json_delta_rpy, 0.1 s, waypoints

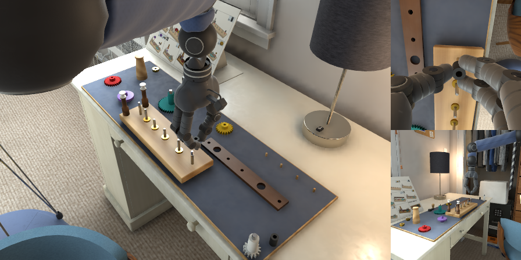R 676 -404 141, -1 0 -100, -98 -18 1, 5, tips 0 -14 177, 15 13 178, -15 13 178. Base. Camera 402 -949 701, 33 67 -66, 89 -45 -1

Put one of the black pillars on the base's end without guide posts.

{"arm": {"position": {"x": -2.6, "y": 7.3, "z": -2.8}, "rotation": {"roll": 0.2, "pitch": -0.7, "yaw": -0.1}, "grip": 0.00, "thumb": {"thumb_x": 0.0, "thumb_y": 4.2, "thumb_z": -2.4}, "index": {"index_x": 0.0, "index_y": -3.4, "index_z": -1.6}, "middle": {"middle_x": 0.0, "middle_y": -3.5, "middle_z": -1.1}}, "base": {"forward": 0.0, "left": 0.1, "turn_left": 0.0}}
